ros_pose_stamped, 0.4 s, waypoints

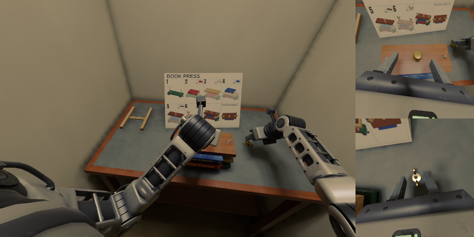R 670 -88 57, 43 29 -86, 56 -83 0, 44. L 461 118 190, 70 13 -70, 10 -99 -8, 80. Base. Head 26 40. Camera 116 38 542, 69 34 -64, 44 -90 0
right_pose: {position: {x: 0.6701, y: -0.0883, z: 0.0574}, orientation: {x: -0.921, y: -0.283, z: -0.257, w: 0.080}}
right_gripper: {position: 0.0444}
left_pose: {position: {x: 0.4609, y: 0.1177, z: 0.1903}, orientation: {x: -0.922, y: -0.032, z: -0.381, w: 0.058}}
left_gripper: {position: 0.0802}
base: {forward: 0.0000, left: 0.0000, turn_left: 0.000}
head: {pan: 0.459, tilt: 0.694}

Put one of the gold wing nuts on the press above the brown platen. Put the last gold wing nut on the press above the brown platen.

right_pose: {position: {x: 0.6700, y: -0.0884, z: 0.0574}, orientation: {x: -0.921, y: -0.283, z: -0.256, w: 0.080}}
left_pose: {position: {x: 0.4305, y: 0.1736, z: 0.1678}, orientation: {x: -0.937, y: 0.165, z: -0.307, w: -0.001}}
left_gripper: {position: 0.0804}
base: {forward: 0.0001, left: -0.0001, turn_left: -0.001}
